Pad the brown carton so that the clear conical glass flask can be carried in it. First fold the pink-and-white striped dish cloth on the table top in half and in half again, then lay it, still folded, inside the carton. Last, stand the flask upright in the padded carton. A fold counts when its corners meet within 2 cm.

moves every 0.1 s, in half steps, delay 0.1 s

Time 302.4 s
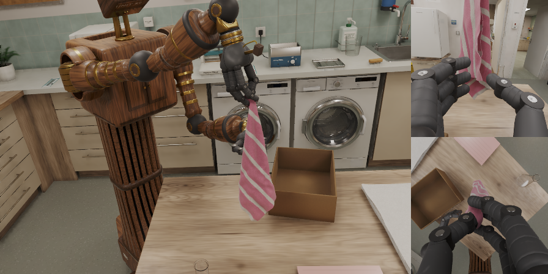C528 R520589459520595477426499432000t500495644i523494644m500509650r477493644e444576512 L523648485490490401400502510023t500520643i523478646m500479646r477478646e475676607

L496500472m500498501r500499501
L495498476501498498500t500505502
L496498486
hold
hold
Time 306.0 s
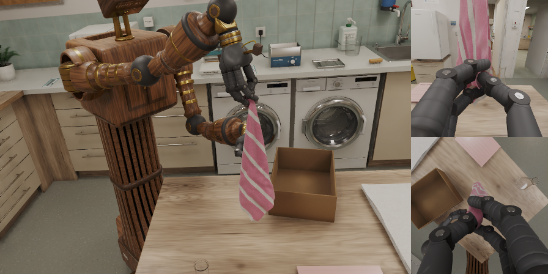C528 R519589459522594474429497429000t500495644i523494644m500509650r477493644e445580511 L522648480490490401401506510000t500506645i523505643m500490650r477504643e474674601

R479508497478466501500 L492492509501504482500
R474510496474460501500 L488490512500506477500
R474512496471456502500 L487488513499506474500
R475512495473456503500 L488486516500506472500
R475510495475456506500 L488486516499508469500
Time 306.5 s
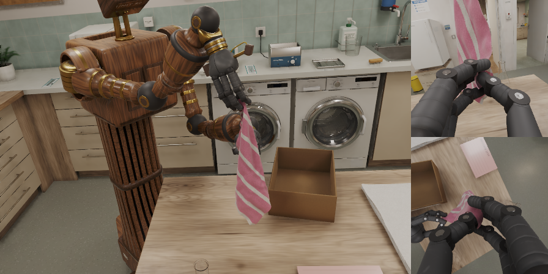C528 R513592457534586462463475410000t500495644i523494644m500509650r477493644e446605513 L519645483483493402405529515000t500506645i523505643m500490650r477504643e475674603

R474510494475456506500 L486486515499508469500
R475512492476456505500 L485486514499508469500
R475512492476456505500 L484486516499508469500
R475512492476456505500 L483486518498510468500
R475512492476456505500 L482486519495510469500
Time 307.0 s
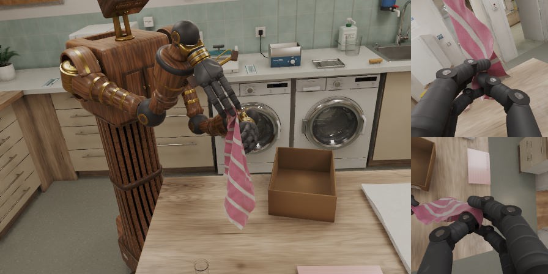C528 R507595455546579460500455411000t500495644i523494644m500509650r477493644e443617513 L515642487475498403418553520000t500505644i523506643m500490650r477504643e477674604

R475510495476456505500 L481486521494510471500
R474510494475454504500 L478486522491512472500
R472512493476456502500 L475486522491512472500
R459522494473460498500 L473486521491512472500
R445530498467464492500 L473486521491514472500
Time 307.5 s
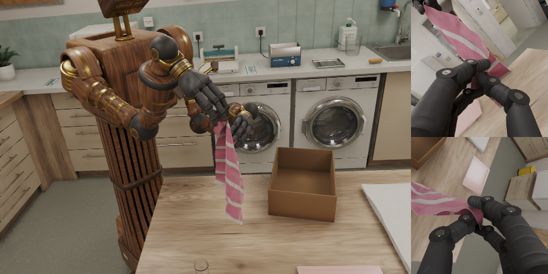C528 R498600453562570464538434436000t500495644i523494644m500509650r477493644e433632508 L508638494464500407441577523000t500505644i523506643m500490650r477504643e478675606

R433538503466474487500 L475486522490514473500
R424542506466482482500 L475484522488512472500
R423544508467486481500 L474486524489512471500
R423544508467488481500 L471486525491514472500
R423544508470490480500 L468488527490514473500
